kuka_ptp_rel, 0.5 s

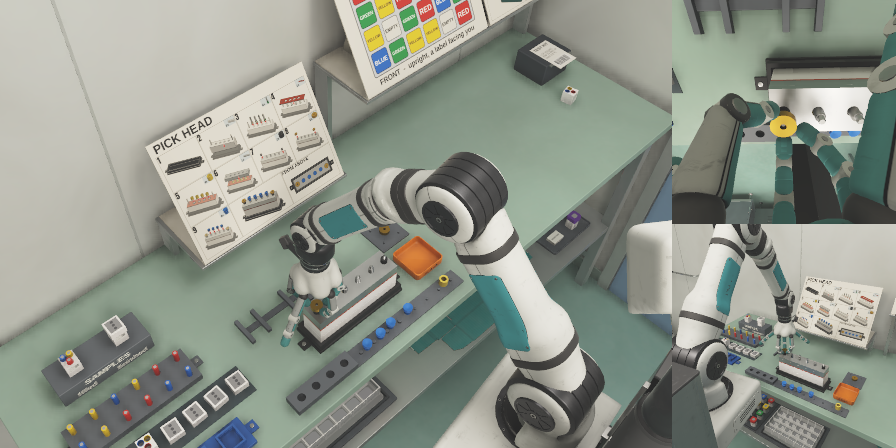R joints 0 32 111 0 38 153, 559 0 131, 0 0 -100, -89 -45 0, 26, tips 0 -21 147, 113 -37 129, 12 17 147, -13 17 147, -113 -36 129. Torso joints 791. Camera -5 597 1409, 41 -48 -78, -76 -65 0

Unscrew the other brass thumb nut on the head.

PTP_REL {A1 -0.01, A2 0.00, A3 -0.08, A4 -0.03, A5 0.11, A6 11.07}
GRIP(6.3)
SET_thumb({thumb_x 0.0, thumb_y 11.1, thumb_z -7.3})
SET_index({index_x -6.9, index_y 2.0, index_z 6.3})
SET_middle({middle_x -5.6, middle_y -7.9, middle_z -6.0})
SET_ring({ring_x 5.6, ring_y -8.4, ring_z -6.1})
SET_little({little_x 5.3, little_y 1.6, little_z 4.5})
